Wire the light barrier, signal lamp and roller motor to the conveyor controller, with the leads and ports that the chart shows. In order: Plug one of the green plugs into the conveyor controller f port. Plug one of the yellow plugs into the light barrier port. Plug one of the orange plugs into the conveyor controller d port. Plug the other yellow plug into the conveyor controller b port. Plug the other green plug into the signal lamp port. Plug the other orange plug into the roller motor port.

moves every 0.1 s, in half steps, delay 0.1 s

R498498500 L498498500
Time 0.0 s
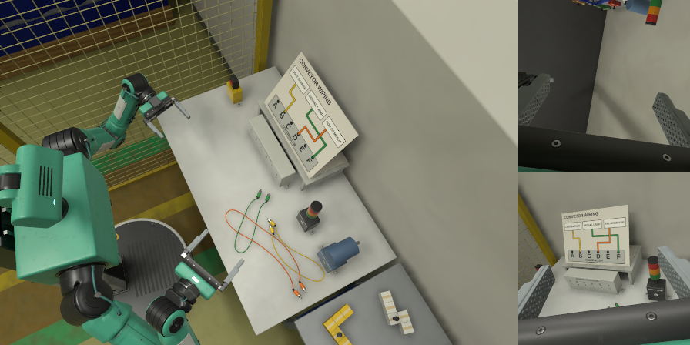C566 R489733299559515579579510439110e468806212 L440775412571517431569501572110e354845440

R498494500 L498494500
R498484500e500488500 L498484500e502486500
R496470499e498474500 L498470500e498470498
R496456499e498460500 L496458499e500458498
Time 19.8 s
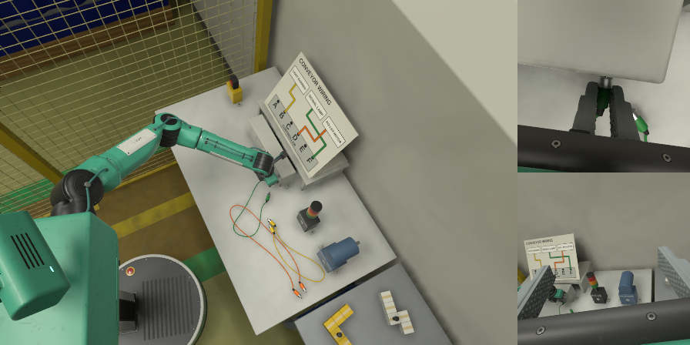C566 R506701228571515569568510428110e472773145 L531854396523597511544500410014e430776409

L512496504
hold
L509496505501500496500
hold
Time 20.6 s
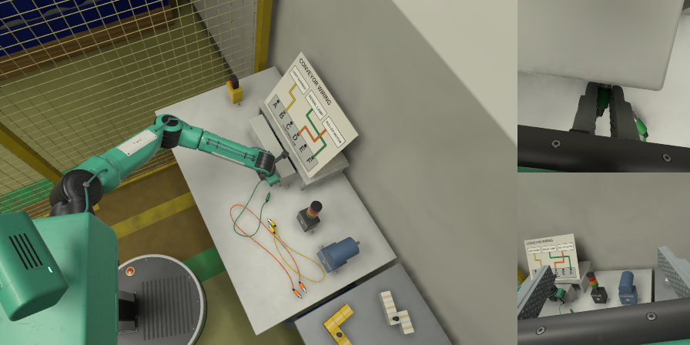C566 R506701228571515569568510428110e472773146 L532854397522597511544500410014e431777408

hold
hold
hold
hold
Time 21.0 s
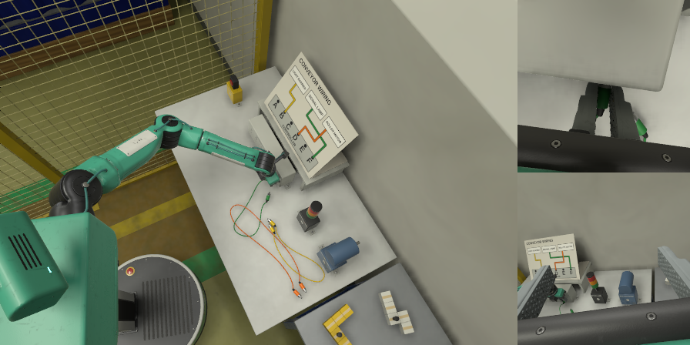C566 R506701228571515569568510428110e472773146 L532854397523597512544501410014e432777408

L506500502
L504500501
L500500500
L494500495
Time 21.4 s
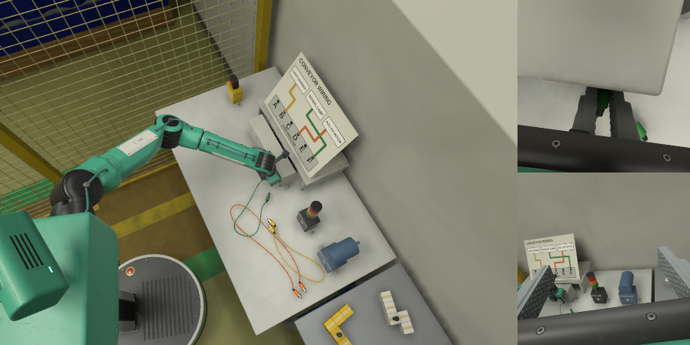C566 R506701228571515569568510428110e472773146 L533854397523597512544500410014e432777408

L489500494
hold
hold
hold
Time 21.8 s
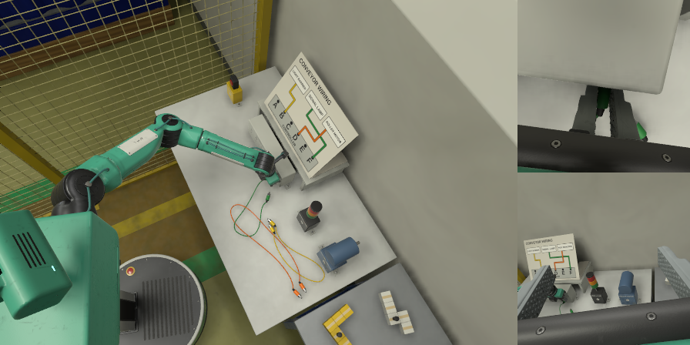C566 R507701228571515569568510428110e472773145 L533854397525596512544500410014e430777409

hold
L492500494497500503519
hold
hold
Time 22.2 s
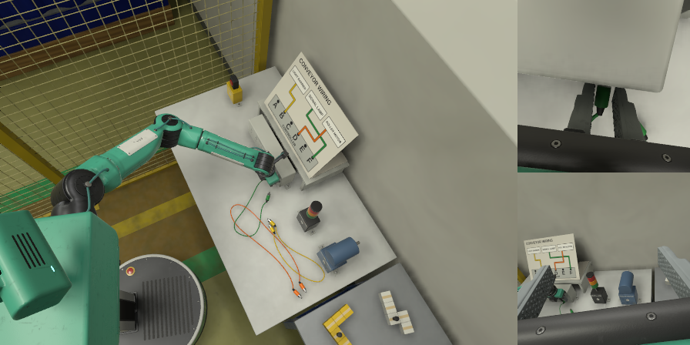C566 R506701228571515569568510428110e472773145 L532854397524596511544500410030e430777409

hold
hold
hold
hold
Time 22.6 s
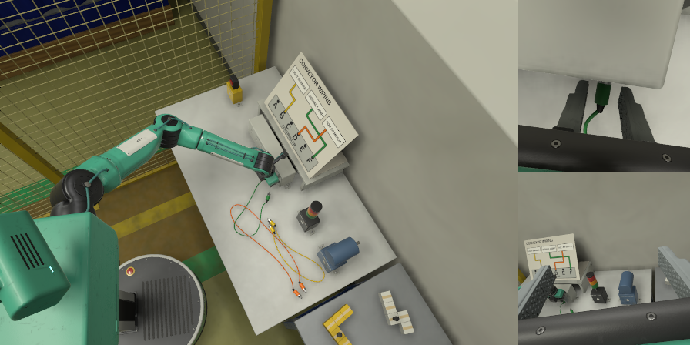C566 R506701228571515569568510428110e472773145 L532854397524597511544500410033e430777409

hold
L495484491501496498500
L492474481503492497500
L493470471504484495500
L493472461504476495500
